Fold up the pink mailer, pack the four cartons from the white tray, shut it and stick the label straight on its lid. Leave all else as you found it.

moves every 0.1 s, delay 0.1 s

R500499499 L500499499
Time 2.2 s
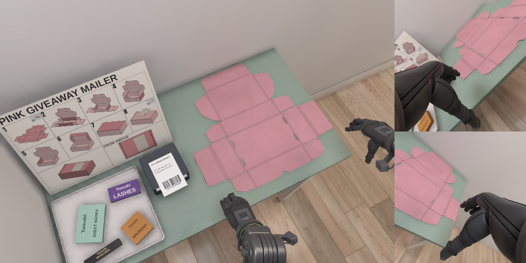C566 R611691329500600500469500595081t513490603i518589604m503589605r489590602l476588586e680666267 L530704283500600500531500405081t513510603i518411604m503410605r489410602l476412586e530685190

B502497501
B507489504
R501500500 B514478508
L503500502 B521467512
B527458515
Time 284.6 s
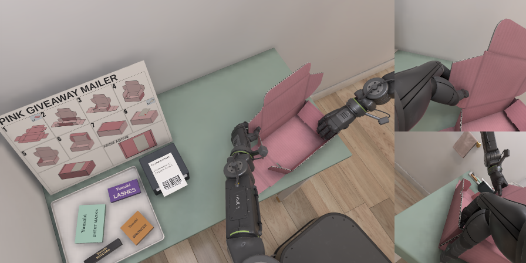C566 R606729351479597487417476451041t511486602i518538604m504541606r490545601l477541591e689643370 L546710350570550551559500419000t516464603i518455606m506456604r489460603l477459592e532655243

R498499503500498500500
R498500504500498500500t500499500
R496500506500497500500t500497499
R495500508500497500500 Lt501465477m498508496
R494499510500496500500
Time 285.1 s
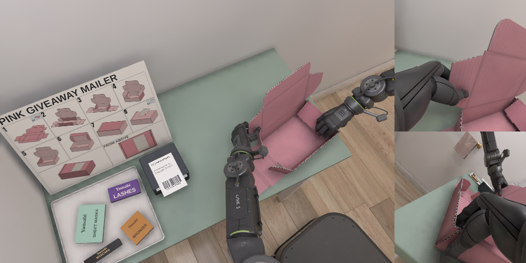C566 R605728353480597487418476448043t512485601i518539604m504541606r490545601l477541591e688643370 L546710350570550551559500419000t516464604i518455606m506456604r489460603l477459592e532655243

R493499510500496500500
R492499510500496500500 Lm501506497
R492500510500497500500
hold
hold
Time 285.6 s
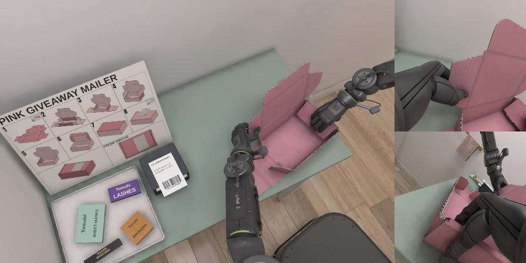C566 R602728357481597485421476444044t512483601i518539604m504541606r490545601l477541591e683644369 L546710350570550551559500419000t515464603i518455606m503456604r489459603l477459592e532655243

Lt500466477m500507496r501507496
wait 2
R501500502500499500500t501510503i500501500r500497501l500503500 L503503498t498471483i497522489m501504498r502506497
R501500503 L503503497t496477488i498519491m501502499
R501500504500498501500 L503503496t495481491i498516493m501501500r502505498
R501500504t500503501 L503503495t494485493i499515494m501501500
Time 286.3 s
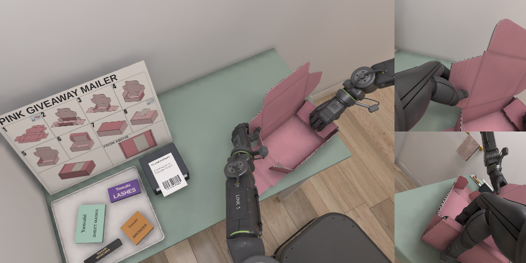C566 R601728358481597485422476443037t513490603i517538604m504541606r490543602l477543591e682644369 L547710349570550551559500419000t515464604i518454606m503456604r488460602l477459592e532655242

R501500503t500506501 Lt494487494i499514494r502505498
Rt500507501 Lt494488495i497512495m500500499
R502500501t500502500i501500500m500499499r500499500l500498501 Lt494488495m500499500r502504498
R503500502t500505501i500497499m500498499r500496500l500496500
R504500502t500509502i499495498m500497498l500496500 Lt495489496m500502499
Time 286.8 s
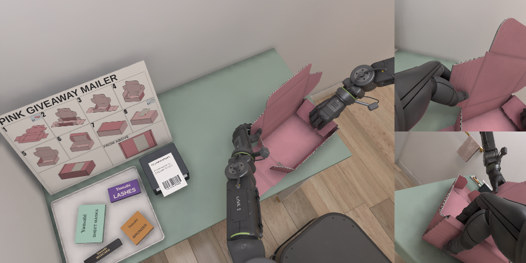C566 R602728359480597485422475442031t513496604i518538604m504541606r490541602l477544592e682645369 L547710349570550551559500419000t514466604i516455606m503455605r489459603l477459592e532655241

R505500503t500510502i499495498 Lt495490496i501511496r500503498
R505500503i499494497m500498499r501497499
R505500503r501496498 Li500510496m500501500
R505500503t502506500 L501502499500500500500t495490496i498509497
R505500504
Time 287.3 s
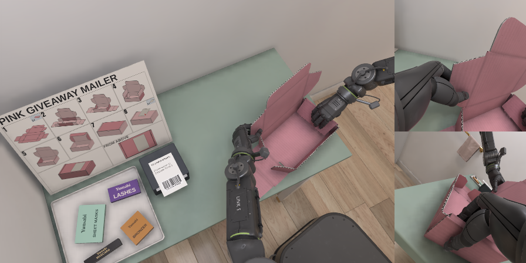C566 R603729361480597485423475442025t512501606i518537604m504539604r489539603l477540592e684645369 L547710349570550551559499419000t514467604i519455606m503456604r489459602l477459592e532655241

R505500504 Li498510496
R506500504 Lr501502499
R506500503
R506500504
R506500504
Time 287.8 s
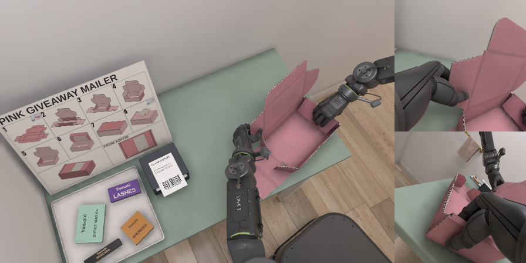C566 R604729362480597485423475442023t512502605i518537604m504540605r489540603l477540592e685645369 L548711349570550550559499419000t514467604i517455606m503456605r489460602l477459592e532656241

R507501504t503504501
hold
Rr502494497 Lr501500500
hold
hold
R503500500t503514500i498489494m500494497r501492496l501498499 Lt497479490i499515494m500503498
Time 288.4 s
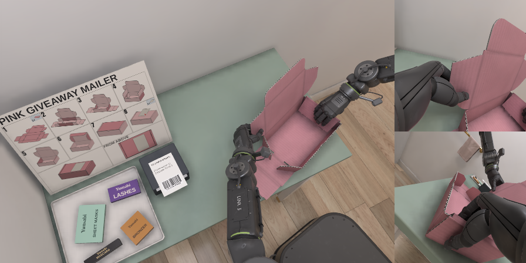C566 R606729363480597485423475441023t512503606i518537604m504540605r490541603l476541592e686645369 L548711349571550550558499419000t514467605i517455606m503456604r490460602l477459592e532656242

R503499500t504530497i497482489m501490494r502491495 Lt500467481i498521489m501506496r500502499
Rt504538493i496479486m501489493r502489494l502498499 Lt502462475i497525486m501508495r500503498
R503499501t504538493i497480487
R503498501t505546484m502488494r499493495 Ll500501500
Rr498494495l501498499 Li497526486
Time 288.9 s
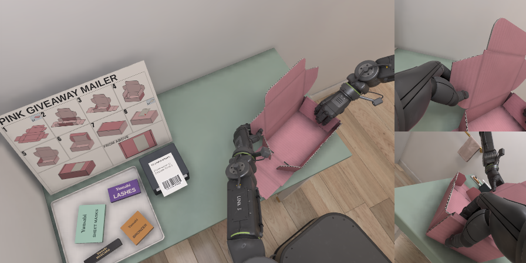C566 R606728363480597485423475441019t512506606i517536603m504539604r493539602l477540592e686645370 L548711349570550550558499419000t514465604i518455606m505457604r490460602l477459592e532656242

R502498500500501500500m501487493
hold
hold
Rt506544485r501494496
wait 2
Rt501518500i498485491m502486491r500494497
hold
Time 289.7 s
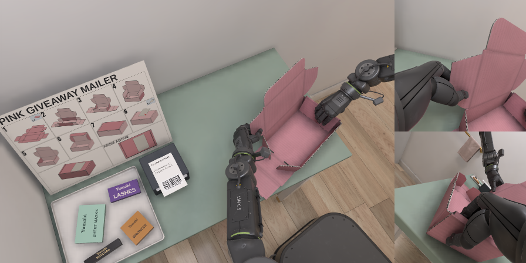C566 R606728363481597485423476441018t512508605i517537604m504539606r491541601l477541592e686644370 L548711349570550550559499419000t514465604i518455606m505457604r490460602l477460592e532656241

Rt501520500
Ri498487493m502489493r501496498l501499500
Rr501497498 Li497527485m499507496r500502499
Rt502521500l500499500
hold
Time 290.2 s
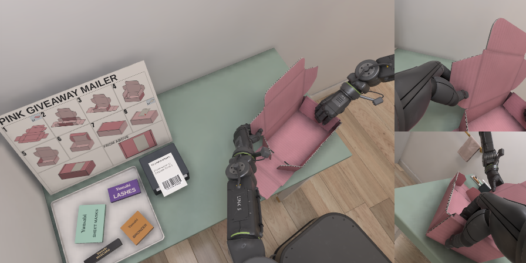C566 R606728363481597485423476441019t511505606i517536603m503538605r490540601l477540592e686644370 L548711349570550550558499419000t514465604i518455606m503457604r490460602l477460592e532656242

hold
hold
Rt501506501i499495498m501496498r500501501 L495500496
Rt502524498i498488493m501492495r500499500 L493500494
Rt504540493i497481488m502488492r500497499 L491499492
Rt504538493i497480487r500495497l501498499 L490499491
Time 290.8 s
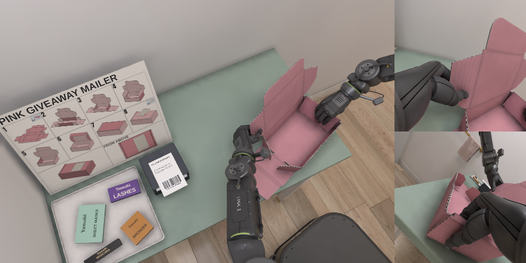C566 R606728363480597485423476441018t511507606i517537604m504539606r490541602l477541592e686644370 L548711348571550550558499419000t514465604i518455606m502458603r489460602l477460592e532656241

Rt504535494m501486491r501494497l502496498 L490499491
Rt504530495i497482488m502488492r501495497l502496498 L489499491
Rt504520498i498486492m501490494r501496498l501497499
Rt503511500i498490495m501492496r501497499 Lt500463475m502506497r500501500
Rt503503500i499493497m501494497r501498499l501497499 Lt504463475i497525486m502507496r501504498
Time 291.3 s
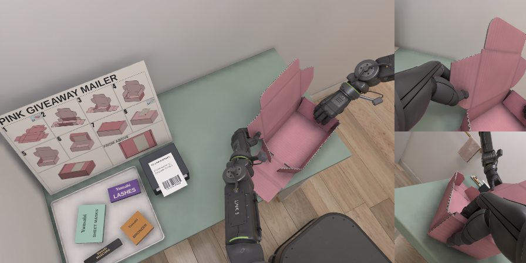C566 R605727363480597486423476441018t510509606i517538604m504540606r489542602l476543593e685644370 L546711346571550550558499419000t515465604i518455606m502458603r490461601l477460592e532655239

Rt502498500i499494497m500494497
Rt502495500i499496498m500495497r500498499 L492498496
Rt502501500i499494497m500494496
Rt502517500i498488494m501490495r501496498 Lr500502499
Rt503534495i496481489m502486492r501494497l503495498
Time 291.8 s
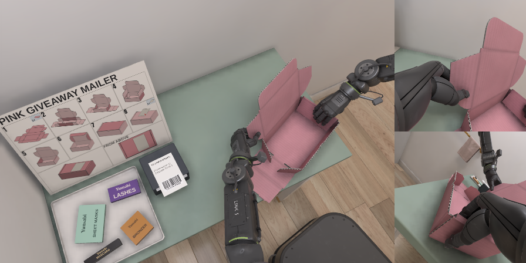C566 R605727363480597485423475441021t512506606i519538604m503541607r489543603l475544593e686644370 L546712346571550550558499419000t516465604i518455606m503458603r490462601l477460592e532655239

Rt503536494i496480488m503485491r501493497l503494498
Rt503534493i496479487m503485490l504494498
Rt505539485i497483490m503488492r501495498
R504501501t504531490i498488493m502490494r501496498l504495498 L495499498
R504502501t502520495i499492496m501492496r501497499 L497501499
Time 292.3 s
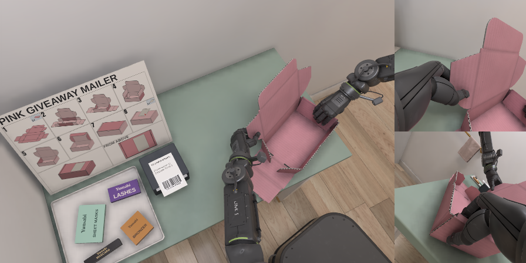C566 R605728363481597485423476441016t512511606i518537604m502541607r489543603l474544593e685644370 L546712346571550550558499419000t516465604i518455606m503458603r489463601l477460592e532655239

Rt502512498i499495498m502494497r501497499 L499503500
Rt501509499i500496498 L501505501500498500500
Rt501508499m502494497r501497499l504495498 L503504499
Rt501507499i501497499 L506503496500497501500t501464476i497527486r501500501
Rt501507500m500495498r500498499 L507502494501497501500
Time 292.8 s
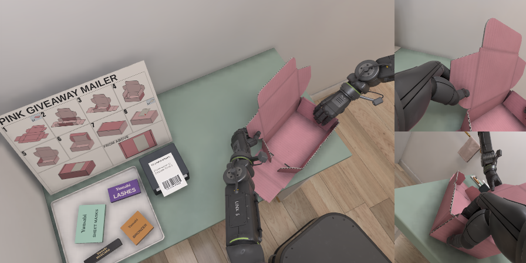C566 R606728363480597485423475441018t511509605i517538604m503541607r489543603l474543593e686644370 L546712346570550551559499419000t517464604i518454606m503458603r490463600l477460592e532657240

Rt501507500i500499500m501496498l503497499 L508501493501497501500
Rt501507500 L508502493t499466477i497529485r500501499
R502500500t501506500 L507502493500498501500
Rl502497499 L507502493500498501500
Ri501500500m500497498 L508503493501498501500
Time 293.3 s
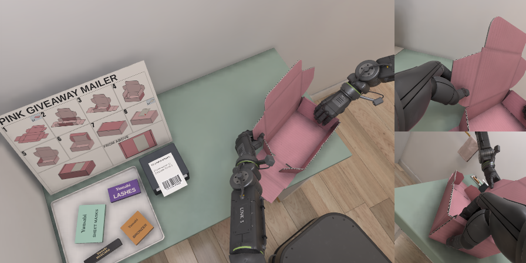C566 R606728363480597485423476441019t511507605i517537604m503540607r489542602l475543593e686645370 L549711344567550554562502422000t518463603i518454607m503457603r490463601l477460592e533659235

Rt502507500l501497499 L509503493
Rt502507500i500501500 L508503494500498500500
Rm500498499 L507503495
hold
Lt498467477m501509495
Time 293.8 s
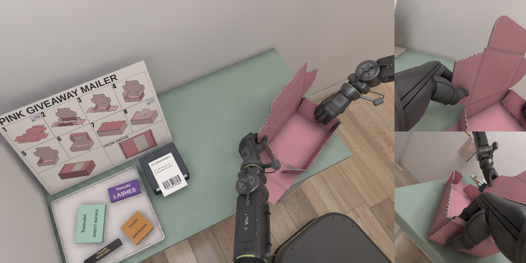C566 R606728363480597485423476441020t511505605i517536603m503539606r489542602l475543593e686645370 L551711342565550557564503424000t518463603i518454607m503457604r490462601l477460592e534662231

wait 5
R501499499 Lt497467477
hold
hold
R500499500
hold
hold
R501499495 L502504499
R501499490 L501504498
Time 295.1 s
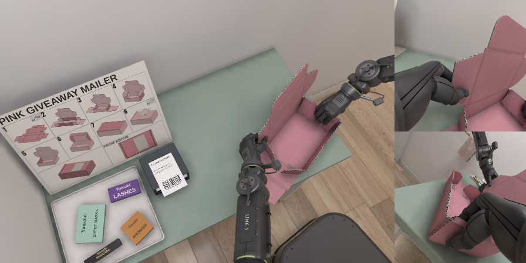C566 R606728363480597485423476442020t511505605i517536603m503539606r489542602l476542593e686644370 L551711342565550557564503424000t517463603i518454607m503457603r490462601l477460592e534662230

R502500486 L500504498
R501500485 L499504497t496467478
R501500484 L498504497
R500500484 L497504497
R500500484 L497504497
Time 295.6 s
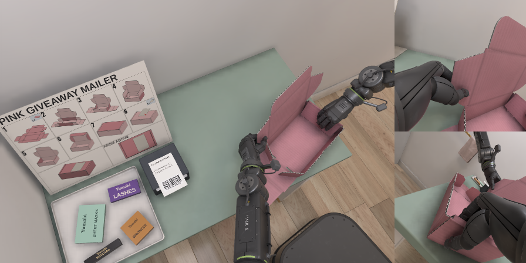C566 R607728358480597486422476442021t513504605i517536603m503538605r489541602l476541592e687644370 L551711342565550557564503423000t517463603i518454607m503457603r490462601l477460592e534662230

R500500485
R500500485 L498504497
R499501485 L497504497500500500500
R499501487
hold
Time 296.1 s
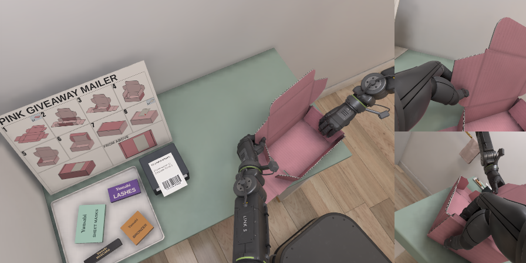C566 R608728352480597485422476442021t514504605i517536603m503538605r489541602l476540592e688643370 L549711341565550557564503423000t517464603i518454607m503457603r490462601l477460592e533661230

Lt495466477m502510494r500501500
hold
hold
R502501503500499500500t499505500i500501500 L500506498
R506501507t500501500i500501500 L500507498
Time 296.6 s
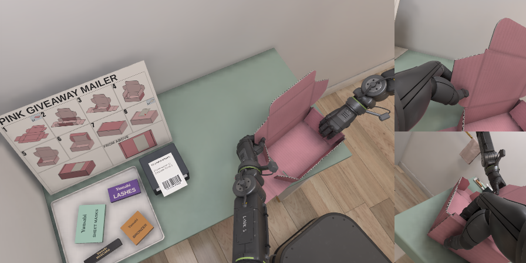C566 R608728350480597485422476442021t514504605i517536603m503538605r489541602l476540592e688643370 L549711341566550557564503423000t516464604i518454607m501457603r489462601l477460592e533661230

R508501511t500499500m500501500r500501500l500501500 L501507497
R509500511t500497500i500501501m500501500r500502500l500502500 L502507496
R508500509t500496499i500501500m500501499r500503500l500503500 L504507494t503465476i497526486m503507497r501504498
Rt500496499i500501500m500501499r500503500l500502500 L505507493
Rt500496500i500511502m500508499r500507500l501510499
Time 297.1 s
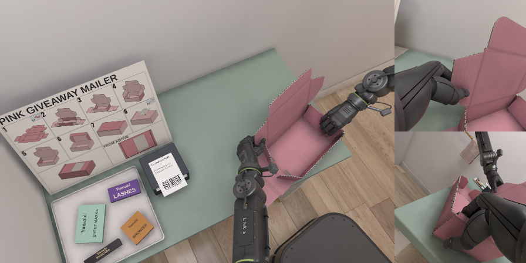C566 R610728354480597485423476441027t514502604i518541605m503542606r489544602l475544592e690643370 L550712340566550557564504423000t518463603i518454607m503457604r490463601l477460592e534662229

Rt500495500i500520500m500517498r500522500l503521499 Lt500467477i496528485m500510494
Rt500498500i500528498m500527497r500522500l505527497
Rt499502500i500518498m501523496r501514499l502515499
Rt499505500i500507500m503517497l500505500
Rt499505500m501503500
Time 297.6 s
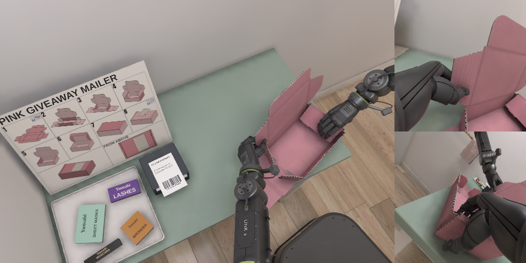C566 R611728355481597485423476441057t513500604i518568604m503571602r489567602l478570591e691643370 L550712339565550557564504423000t519462603i519453607m504456604r490466599l477460592e534663228

Rt499505500m500495503l499499501
Rt500505500m499493503r500500501
Rt500505500m499495502
Rt500505500 Lt499468478
Rt500505500
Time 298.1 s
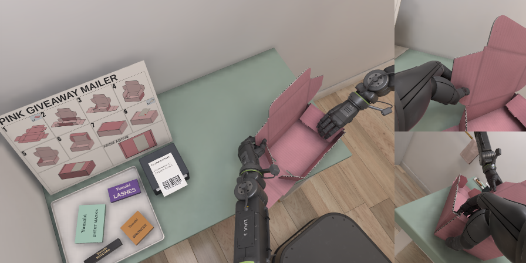C566 R611728355481597485423476441048t513507604i518567605m503568605r490568602l477569592e691643370 L550712339565550557564504423000t519462603i519453607m504456604r490466599l477460592e534663228

Rm500498500
Rm500499500r500498500
Rt500507500i500496500m500498500r500494500l500494500
Rt500508500
Rt500509499i500495499m500497499r500498499l500495500
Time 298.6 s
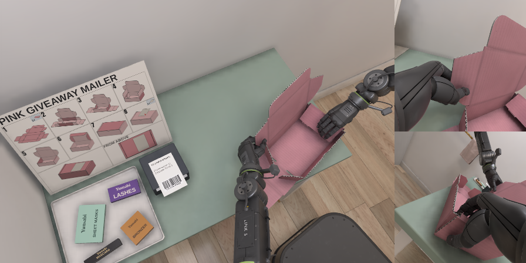C566 R611728355481597485423476441042t513511604i518565605m503567605r490565603l477566592e691643370 L550712339565550557564504423000t519462603i519453607m504456604r490466599l477460592e534663228

Rt500511499i500495499m500496499r500498499l500497500
Rt500508499i500497500l500497500
Rt500506499i500499500m500499500r500499500
hold
Rt499504500i500501500
R501500500500499500500t499503500m500501500
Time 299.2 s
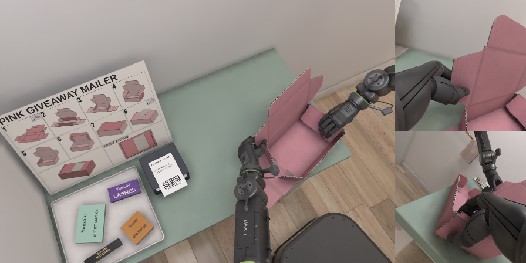C566 R611728355481597485423476441036t513514604i518561605m503563605r490563602l477561592e691643370 L550712339565550557564504423000t519462603i519453607m504456604r490466599l477460592e534663228

R504501502500497500500t499502500i500501500
R505501503
Rm500499500l500499500 Lt498469478m500511494
Rt500497500i500504500m500502500r500504500l500506500
R501500500l501508499
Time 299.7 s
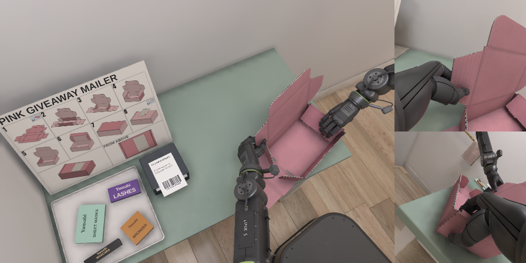C566 R612729355481597485424476439036t512515604i518563605m503564605r490564602l476561592e691643370 L550712339565550557564504423000t519462603i519453607m504456604r490466599l477460592e534663228

Rm500502500r500504500l501509499
Rr500501500l500504500
Rl500501500
Rt500504500i500498500m500501500r500497500l500496500
Rt500505500i500495500r500495500l500495500
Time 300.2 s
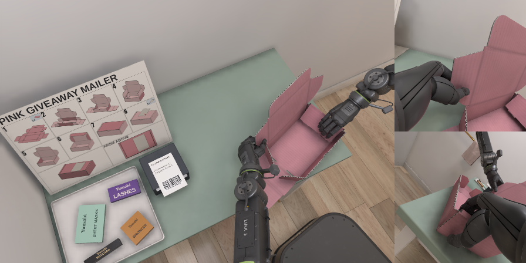C566 R612729356481597485424476439042t512512604i518567605m503567605r490568602l477569592e691643370 L550712339565550557564504423000t519462603i519453607m504456604r490466599l477460592e534663228

Rt500505500r500495500l500495500
Rt500504500i500501500r500501500l500495500 Lt498469480
Rt500504500r500502500l500495500
Rt501500500i500499500r500499500l500499500
Rt501515497i500490499m500496500l500499500
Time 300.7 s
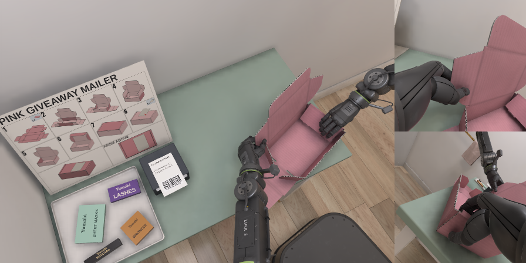C566 R612729356481597485424476439037t512518605i518565605m503568605r489567602l477562592e691643370 L550712339565550557564504423000t519462603i519453607m504456604r490466599l477460592e534663228

Rt503530489i499482496m501491498r500496499
Rt505538482i499478494m501489498r500494499l500498500
R499499500499500502500t504535483r500494499l500499500
R499499500498500503500t503534483i499478493m500491498l500497500
R498499500497500504500r500495499
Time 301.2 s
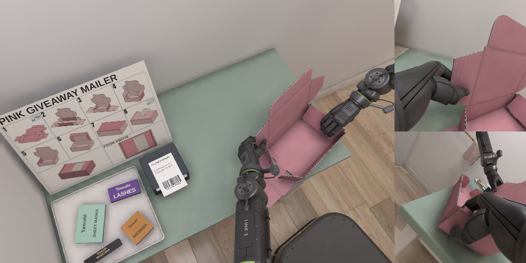C566 R613729356480597484425475439022t514525603i518559605m504561604r489562602l477561592e691643370 L550712339565550557564504423000t519462603i519453607m504456604r490466599l477460592e534663228

R499499500496500504500
R499499499497500504500l501497500
Rt504534482
R498499499
hold
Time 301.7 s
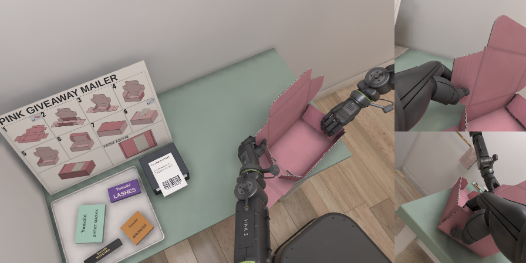C566 R613728356476595481426470440021t513525603i517558605m504560604r489561602l477560592e693646369 L550712339565550557564504423000t519462603i519453607m504456604r490466599l477460592e534663228

hold
R498500499501500499500
R498501499502500498500
R498501498503500497500t503533483
R498501498503500496500
R498502499503499496500
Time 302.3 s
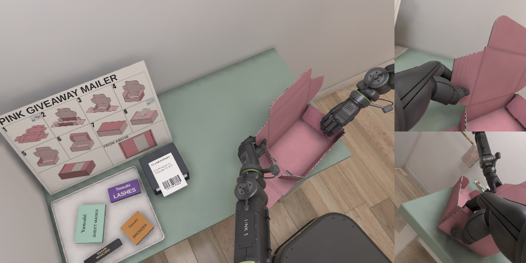C566 R613729356479596483426473439021t513525603i517558605m504560604r489560601l477560592e692645370 L550712339565550557564504423000t519462603i519453607m504456604r490466599l477460592e534663228

R498502499503499496500 Lt497469480i496527486m500512493
R498503499503499497500
R499502499503499497500
R499502499 L501505498
hold
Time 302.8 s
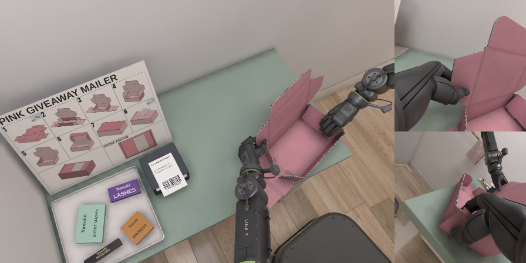C566 R613730356484598487426480436021t513525603i516558605m503559604r489560601l477559592e689642370 L551712339565550557564504423000t519462603i519453607m503456604r490466599l477460592e534663228

hold
R499499499t502527489i501484495m500495499r501498500l499499500 L501507498
R500498499499500500500t500510498i500494499m500498500r500499500l500499500 L501509497
R500497500t500499500i499500500m500501500r500501500l500501500 L501511497499500500500
Ri499501500m500501500l500502500 L502512497t500467477m501509496
R501499501t500499499i500502500m500502500r500502500l500503500
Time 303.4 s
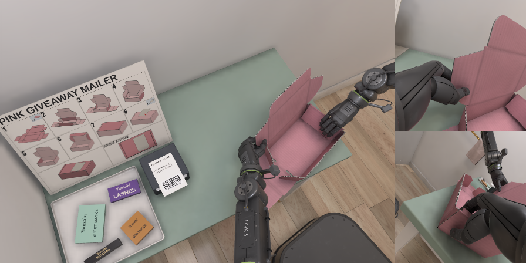C566 R612729356484598487426480436024t513523604i516559605m503560604r489560601l477559592e689642370 L550712339565550557564504423000t519462603i519453607m503456604r490466599l477460592e534663228

Ri500502500m500502500r500502500l500503500
Rt500499500i500502500m500502500r500503500l500503500 L503508498499500500500
Rt500499500m500502500
hold
Ri500500499
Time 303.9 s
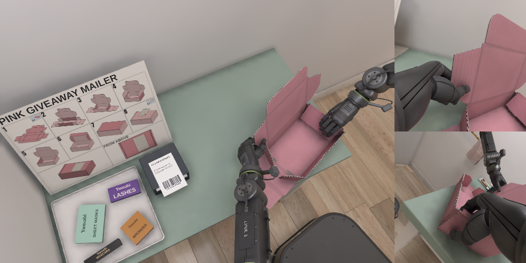C566 R613729356485598487426480436030t513521604i516563605m503564604r489564601l477563592e689642370 L550713339565550557564505423000t523459602i519451607m504455604r490466599l477460592e535664228

Ri500499499m500499500
hold
Rt500496501i501501500m500499501r500499501l500501500
Rt500500501i501499501m500501501r500495501l500498500
Rt501508499i501496500m500499500 L505507497499500501500
R500500500t501515496i500492499m500496499r501498500l500501500 L506507495500499501500
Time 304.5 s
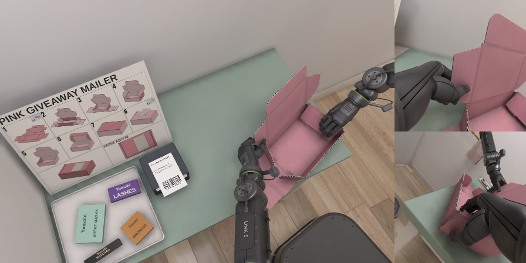C566 R613729356485598487426480436033t513519604i517563605m503564605r489564602l477563592e689642370 L550713339565550557564505423000t523458601i519451607m504455604r490466599l477460592e535664227

Rt500496500i501500500m500498500r501500500 L508507494501498502500
R500499500500500501500t499493501 L508507493502498502500
Rt499492501 L509508493502498502500
R500500500t500496500m500499500r500500499 L508508493501498502500
Rt500499500r500499499
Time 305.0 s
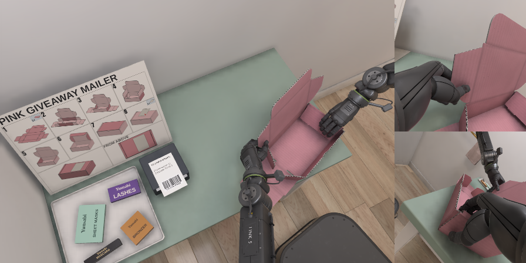C566 R613729357484598487426479436033t512517604i518562605m503563605r490563603l477564592e689642370 L552713337562550560565510425000t523458601i519451607m504455605r490466599l477460592e537669223

Rt500501500
hold
hold
Rr500500501 L501508499499499499500
L501507499499498499500
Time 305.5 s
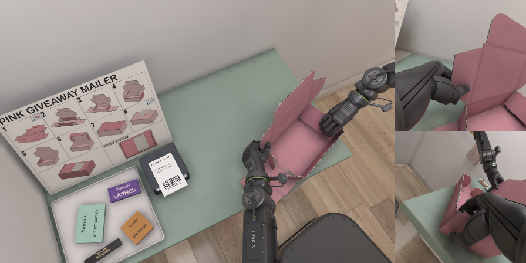C566 R612729357484598487426479436033t512516604i518562605m503562605r490563602l477564592e689642370 L553713336561550562566512426000t523458601i519451607m504455605r490466599l477460592e538671222

hold
Rm501499500r500499500 L501507499498498500500
hold
Rm500498500 L502507499
hold
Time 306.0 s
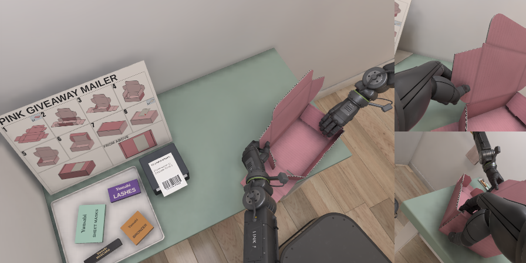C566 R613729357484598487426479436033t512516604i518562605m504562605r490563603l477564592e689642370 L553713336559550563567512427000t523458601i519451607m504455605r490466599l477460592e539672221

Rt500502500i499497500m500499500l500498500
R502501501499499500500t500505500i499495500m500501500l500496500
R503501502498499501500i500495500l500496500
R503501502t500504500i500501500l500496500
R502502501t500504500i500501500l500495500
Rt500504500l499500500
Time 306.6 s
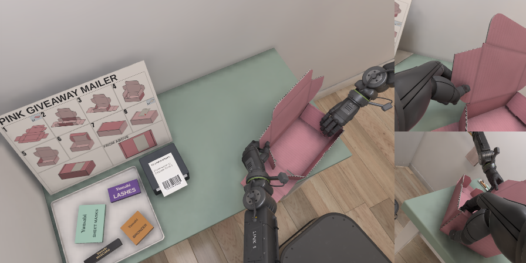C566 R613729357483597485426477436028t513521604i518560606m503563605r490562603l477560592e690643370 L553713336559550563568512427000t523458601i519451607m504455605r490466599l477460592e539672221

Rt500499500i500498500
R500501500t501504499i500496499m500498500r500498499l500499500
R500502500t501509498i500494499m500497500l501499500
R501502500m500497499
R501502500t501509498i500494499m500497499l500499500
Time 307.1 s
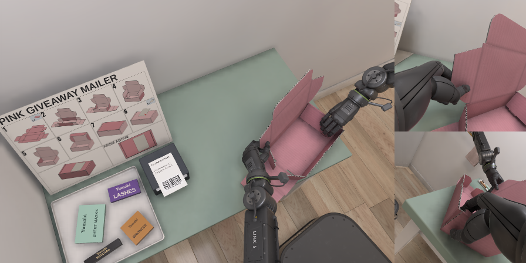C566 R613730357483597485427477436024t513523604i518559605m504561605r490562602l477560592e690644370 L553713337559550563568512427000t523458601i519451607m504455605r490466599l477460592e539672221

hold
hold
hold
Rt502518494i500489497m500495499r500498500l500498500
Rt504530486i499482494m500491497r500496499l500497500
Rt505536480i499479492m500490496r500495499
